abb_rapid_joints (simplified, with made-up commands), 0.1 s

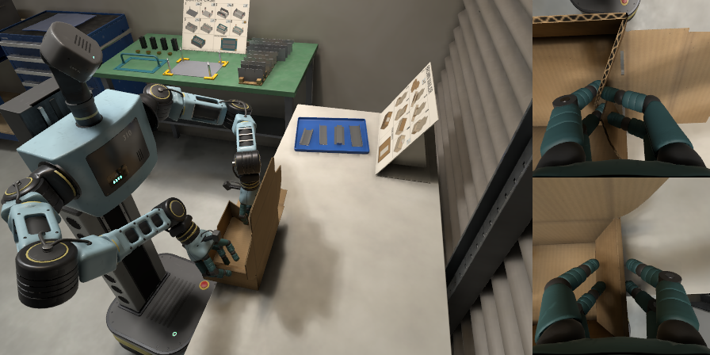R joints 104 35 -121 129 -135 71 11, 460 -94 872, 60 2 -80, 8 -100 4, 34, tips 19 -37 131, 19 14 131, -19 12 133, -19 -31 133. L joints 58 42 -67 109 -112 97 157, 433 143 833, 0 -1 -100, -10 99 -1, 0, tips 18 -17 115, 19 -31 134, -19 -26 134, -19 -11 112. Torso joints 646. Base. Camera 816 -522 1687, -33 66 -67, 92 40 -6
T_ROB_R: MoveAbsJ [104.0,35.2,-120.7,128.6,-134.9,70.6,11.3], v10, fine, tool0;
T_ROB_R: g_MoveTo 34.4;
T_ROB_R: Set_thumb [18.7,-36.5,131.2];
T_ROB_R: Set_index [18.6,14.0,130.7];
T_ROB_R: Set_middle [-18.6,11.6,133.2];
T_ROB_R: Set_ring [-18.6,-31.1,132.5];
T_ROB_L: MoveAbsJ [57.7,41.7,-67.2,109.4,-112.1,96.8,157.1], v10, fine, tool0;
T_ROB_L: g_MoveTo 0.0;
T_ROB_L: Set_thumb [18.1,-17.1,115.3];
T_ROB_L: Set_index [18.6,-30.8,134.4];
T_ROB_L: Set_middle [-18.6,-25.6,133.8];
T_ROB_L: Set_ring [-18.6,-10.8,112.4];
Set_torso [645.5];
Set_base [0.0,0.0,0.0];

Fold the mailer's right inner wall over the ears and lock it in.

T_ROB_R: MoveAbsJ [104.9,36.4,-116.5,120.5,-110.3,65.5,-5.0], v400, fine, tool0;
T_ROB_R: g_MoveTo 34.6;
T_ROB_R: Set_thumb [18.8,-36.3,131.0];
T_ROB_R: Set_index [18.6,14.4,130.8];
T_ROB_R: Set_middle [-18.6,7.7,132.0];
T_ROB_R: Set_ring [-18.6,-28.8,132.2];
T_ROB_L: MoveAbsJ [57.9,40.7,-68.4,108.1,-112.8,97.7,156.9], v60, fine, tool0;
T_ROB_L: Set_thumb [18.9,-26.4,105.6];
T_ROB_L: Set_index [18.6,-6.9,129.6];
T_ROB_L: Set_middle [-18.6,-5.9,129.1];
T_ROB_L: Set_ring [-18.6,-20.6,104.1];
Set_base [0.0,-0.1,0.0];
